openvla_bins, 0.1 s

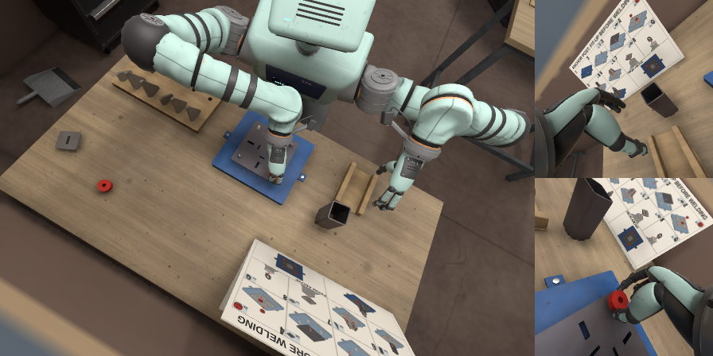R 20 -12 673, -12 30 95, -11 94 -31, 14, tips 6 21 104, 20 59 105, 5 37 59. L 260 22 562, -12 30 95, 21 -92 32, 68, tips 13 1 104, 17 -79 105, 3 -80 105. Base. Camera 690, 12 -30 -95

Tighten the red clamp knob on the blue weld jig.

128 128 128 128 128 128 2 129 128 128 128 128 128 128 128 128 128 128 128 128 128 128 215 128 128 128 128 128 128 128 128 128 128 128 128
